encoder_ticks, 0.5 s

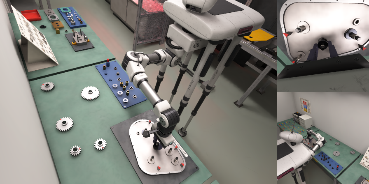R joints -2 106 -94 88 -74 86 -90, 622 408 44, 0 0 -100, -1 -100 0, 33. Torso joints 575. Base. Camera 1008 650 832, -44 -53 -72, -84 53 13
2022,3249,975,3054,1203,3030,1026,33,575,0,0,2048

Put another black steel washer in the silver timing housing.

2021,3236,963,3059,1190,3017,1029,0,575,0,0,2048
